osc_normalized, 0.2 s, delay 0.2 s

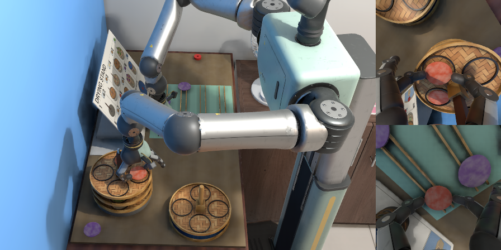R 415 -305 22, -8 -6 -100, -70 72 1, 53, tips 0 -36 134, 23 102 130, 0 35 135, -23 102 129. L 527 -7 128, -5 -3 -100, 88 48 -6, 46, tips 0 33 131, 23 -82 143, 0 -30 132, -23 -82 143. Camera 559 983 1332, -13 -69 -71, -99 16 2

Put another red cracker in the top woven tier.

[0.000, 0.000, 0.000, 0.000, 0.000, 0.000, 0.23, 0.000, -0.005, 0.028, 0.000, -0.012, 0.015, 0.000, -0.019, 0.011, 0.000, -0.024, 0.019, 0.001, -0.002, -0.002, 0.000, 0.000, 0.000, 0.30, 0.000, 0.011, -0.002, 0.000, 0.000, 0.000, 0.000, -0.016, -0.002, 0.000, 0.000, 0.000]
